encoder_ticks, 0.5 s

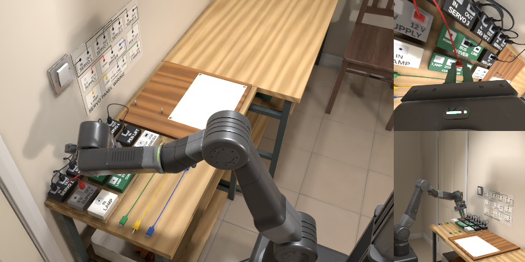R joints -15 36 68 -25 75 -11, 647 3 91, 14 -38 -91, 51 -76 40, 14. Torso joints 251. Base. Camera 99 615 1045, 27 -63 -72, -91 -40 1
1876,2463,2821,1766,2900,1918,14,251,0,0,2048

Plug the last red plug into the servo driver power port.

1889,2409,2902,1802,2705,2076,0,251,0,0,2048
